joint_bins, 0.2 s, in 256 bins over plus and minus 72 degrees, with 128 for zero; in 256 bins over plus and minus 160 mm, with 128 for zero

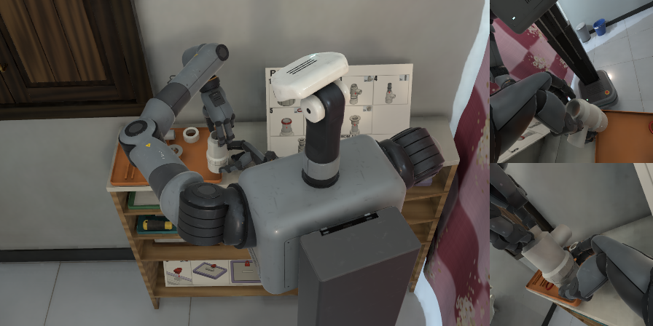R joints 28 34 -63 78 -110 -15 -122, 548 73 60, 18 95 -24, 98 -18 0, 51, tips 16 12 124, 27 80 125, 6 79 124, -13 41 61. L joints 73 32 -64 70 110 -107 -110, 549 76 170, 2 4 -100, 97 25 3, 43, tips 17 -17 124, 26 -77 125, 6 -76 125, -14 -42 57. Torso joints 736. Base. Camera -551 308 1325, 63 -18 -75, -33 -94 -6

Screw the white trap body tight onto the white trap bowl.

128 128 128 128 128 128 128 97 128 128 128 128 128 128 128 128 128 128 128 127 128 128 128 128 128 128 128 135 128 127 128 127 129 128 128 129 128 128 128 131 128 128 128 128
